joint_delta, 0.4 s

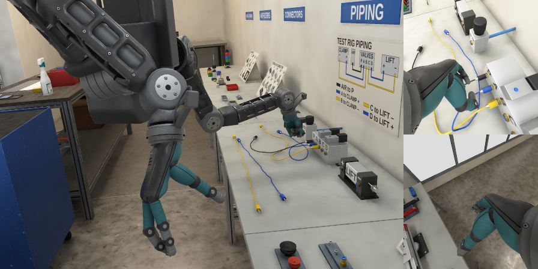R joints 13 142 -41 139 -99 47 -3, 323 -524 1132, 57 3 -82, -54 -74 -40, 96, tips 15 -12 123, 21 106 124, 4 106 125, -13 107 122. L joints 7 22 32 84 7 -82 87, 467 622 878, 47 -28 -84, 28 -85 44, 13, tips 17 -27 106, 18 -66 108, 6 -44 74, -10 -40 66. Torso joints 460. Base. Camera 502 -1007 1447, -29 91 -31, 96 27 -9

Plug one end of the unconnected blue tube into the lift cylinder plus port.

L381451479678543527399501t500500500i500499500m499500500r500500500 B500500500
